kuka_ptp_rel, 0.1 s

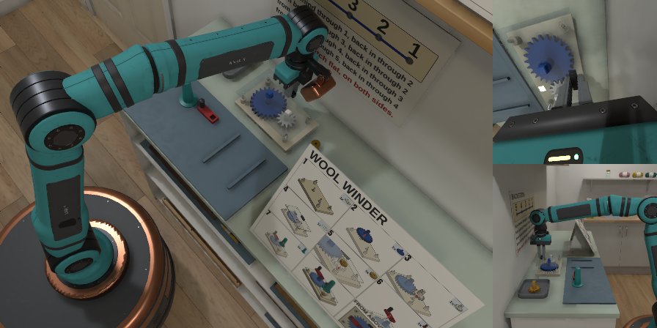R joints -13 12 89 0 79 78, 756 165 77, 0 0 -100, 91 42 0, 12. Base. Camera 410 -445 1001, 16 41 -90, 96 -28 4

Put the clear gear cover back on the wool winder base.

PTP_REL {A1 0.06, A2 0.13, A3 0.14, A4 0.00, A5 -0.27, A6 -0.06}
GRIP(0.2)
